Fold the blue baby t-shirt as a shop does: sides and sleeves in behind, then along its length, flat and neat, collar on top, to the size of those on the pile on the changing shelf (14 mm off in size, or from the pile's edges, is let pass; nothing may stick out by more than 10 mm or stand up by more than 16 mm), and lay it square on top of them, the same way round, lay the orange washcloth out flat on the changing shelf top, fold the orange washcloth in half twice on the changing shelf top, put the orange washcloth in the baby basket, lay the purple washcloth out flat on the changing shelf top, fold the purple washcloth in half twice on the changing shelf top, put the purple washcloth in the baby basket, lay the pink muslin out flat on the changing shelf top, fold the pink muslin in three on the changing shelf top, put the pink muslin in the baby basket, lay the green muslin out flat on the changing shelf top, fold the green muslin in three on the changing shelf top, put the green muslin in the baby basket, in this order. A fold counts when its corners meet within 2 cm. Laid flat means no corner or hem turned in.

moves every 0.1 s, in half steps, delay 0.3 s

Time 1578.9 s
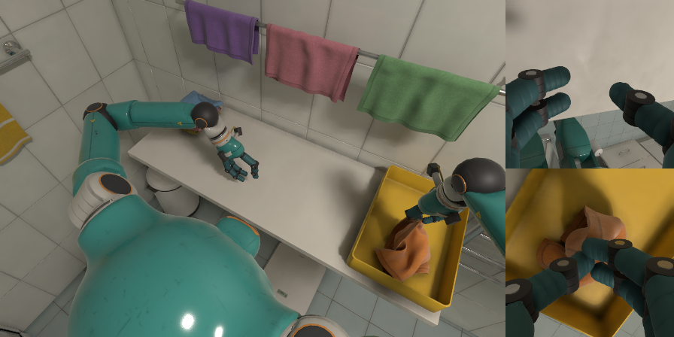C552 R601655333512597523598485511000t500495644i512502644m488508646e600604246 L494679381546587480580450466030t500524646i512477647m488477647e393636399

R496424498510474490500
R499452498506484495500i500496498
hold
R500500500
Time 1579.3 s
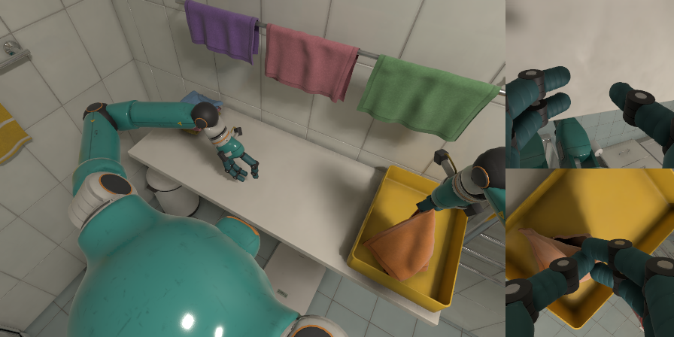C552 R599636332515593534592474531000t500495644i512502644m488507646e597599240 L494679381546587481580450466030t500524646i512477647m488477647e393636399

hold
hold
hold
hold
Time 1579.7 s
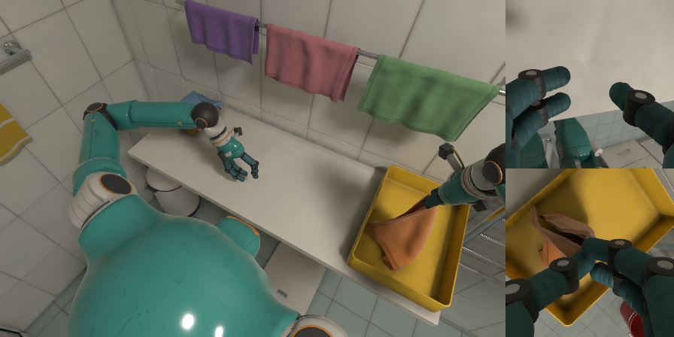C552 R599634332514593535591474533000t500495644i512502644m488507646e597598239 L494679381546587481580450466030t500524646i512477647m488477647e393636399

hold
hold
R500474500507492492500
R499446498512484486500
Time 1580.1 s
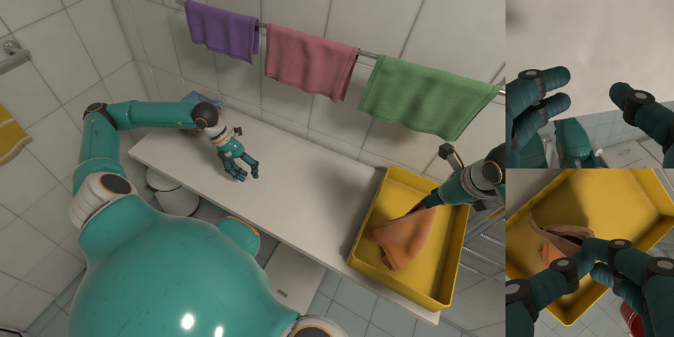C552 R599634332514593535591474533000t500495644i512502644m488507646e597598239 L494679381546587481580450466030t500524645i512477647m488477647e393636399

R496434498515482483500
R496438501515482483500
R496440501513482482500e489484486
R494442502513482482500
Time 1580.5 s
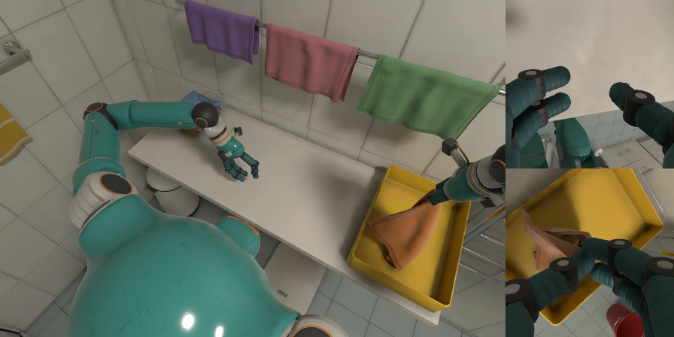C552 R599625332518589543585464539000t500495644i512502644m488507646e596597237 L494679381546587481579450466030t500524646i512477647m488477647e393636399

R491444502515482483500
R488442504513482484500
R476440514513484484500
R460440524514486486500
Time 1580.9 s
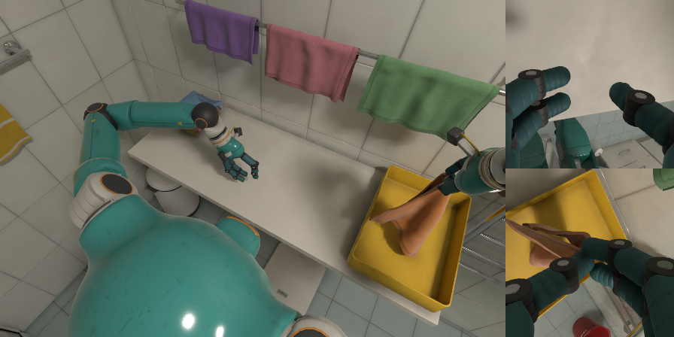C552 R598614332523582553575451544000t500495644i512502644m488507646e594595234 L494679381546587480580450466030t500524645i512477647m488477647e393637399

R442450533513486484500
R432460539512486486500
R430478540508488491500
R431494542503492495500e502482554
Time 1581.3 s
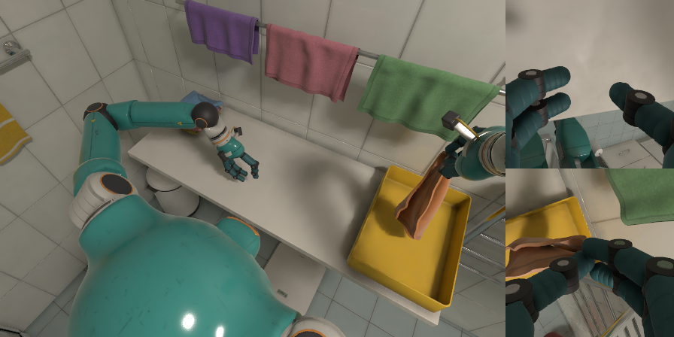C552 R590600337525572564561437547000t500495644i512502644m488507646e594592237 L494679381546587481580450466030t500524646i512477647m488477647e393637399

R430502543500494497500
R428504545499494498500
R425506544499494498500
R428508542500496497500
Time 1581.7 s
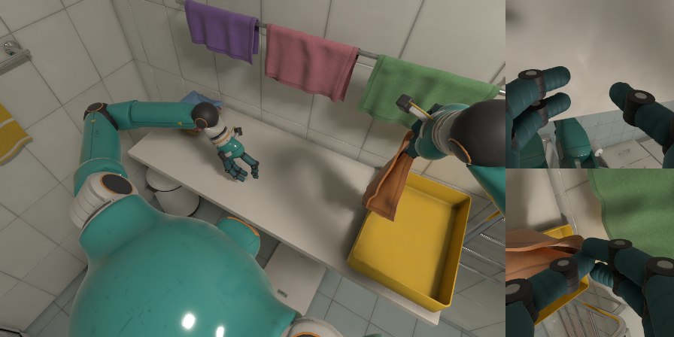C552 R575597347524569568555432549000t500495644i512502644m488507646e595589249 L494679381546587480580450466030t500524646i512477647m488477647e393637400

R454506526
R485502510
hold
hold
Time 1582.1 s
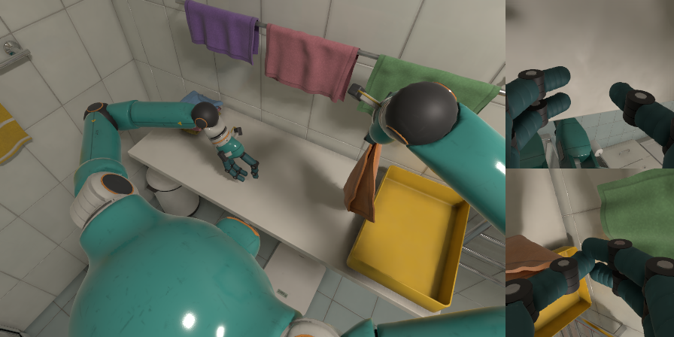C552 R561598355524569569552431551000t500495644i512502644m488507646e594586264 L494679382546587481580450466030t500524646i512477647m488477647e393637400

hold
B500501500
B500504500
B499509500
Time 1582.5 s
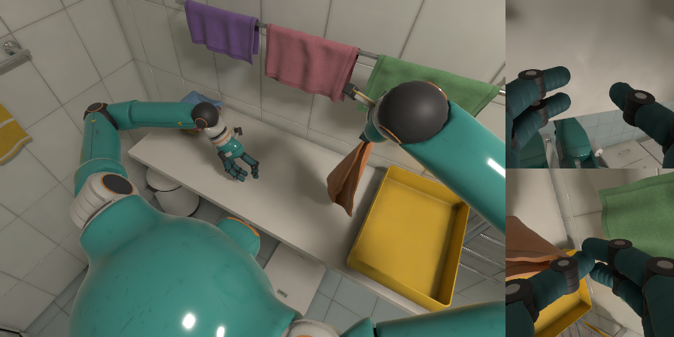C552 R561598355523568569552431550000t500495644i512502644m488507646e594586264 L494679381546587481580450466030t500524645i512477647m488477647e393637400

B499514500
B499519500
B499524500
B498528500
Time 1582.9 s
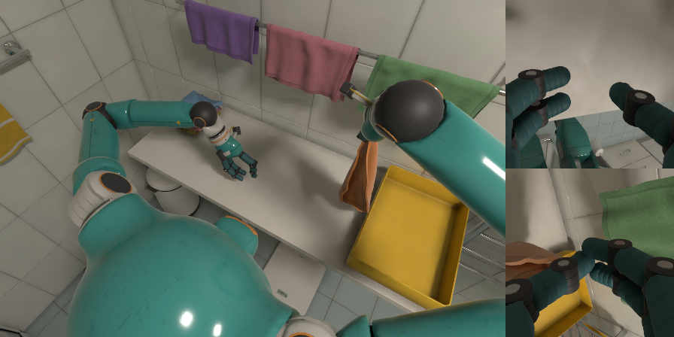C552 R559598357523568569552431550000t500495644i512502644m488507646e591586266 L492679383546587481580450466030t500524645i512477647m488477647e390637401

B498531500
B498534500
B498535500
B497536500
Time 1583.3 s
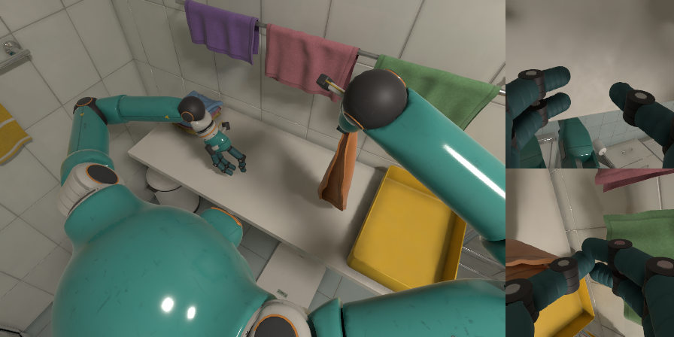C552 R549598363523568569552431550000t500495644i512502644m488507646e581586272 L482679389546587481580450466030t500524646i512477647m488477647e380637408

B497537500
B498537500
B498535500
B498533501
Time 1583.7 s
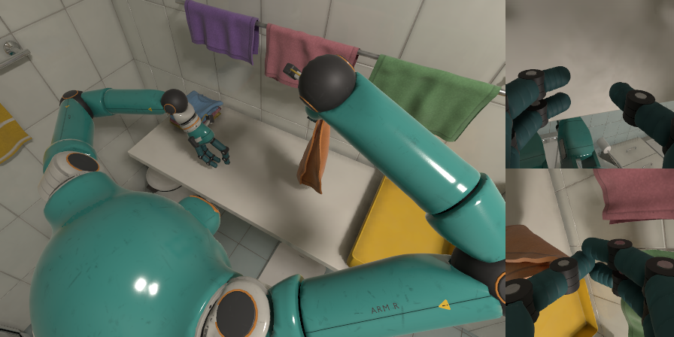C552 R535598371523568569552431551000t500495644i512502644m488507646e568586280 L468679397546587481580450466030t500524645i512477647m488477647e367637416

B498530501
B498528500
B498524499
B499519500
